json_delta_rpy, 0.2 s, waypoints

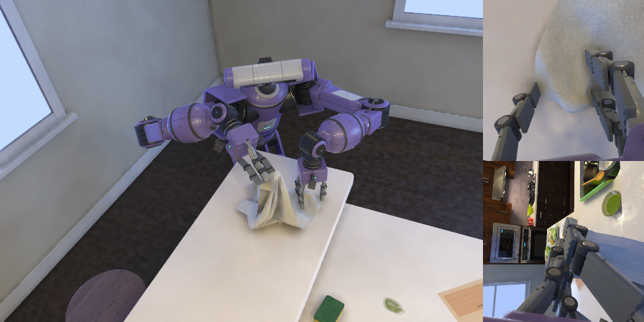R 681 -225 305, 92 18 -34, -33 -10 -94, 0. L 567 -20 21, 0 0 -100, -24 -97 0, 66. Camera 1471 -482 1111, -73 18 -66, 32 94 -10

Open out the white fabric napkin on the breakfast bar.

{"right": {"position": {"x": 0.0, "y": 0.0, "z": 0.7}, "rotation": {"roll": 0.0, "pitch": 0.0, "yaw": 0.8}}, "left": {"position": {"x": -0.5, "y": -2.0, "z": 0.0}, "rotation": {"roll": 0.5, "pitch": 0.0, "yaw": 0.4}, "grip": 0.44}}
